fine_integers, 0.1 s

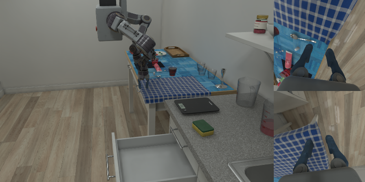R 201 -229 938, 1 1 -100, -100 -1 -1, 32. L 240 102 958, 32 0 -95, -95 -1 -32, 34. Base. Camera -44 -1637 1546, 13 90 -41, 99 -15 -1
20128,-22917,93771,-22264,22045,10,3165,24038,10226,95826,-20563,20370,-3301,3361,0,0,0

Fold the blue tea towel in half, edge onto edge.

23925,-22560,99071,-22314,22086,-8,3165,25831,10174,100149,-20954,20765,-2596,3361,-15,-25,-1
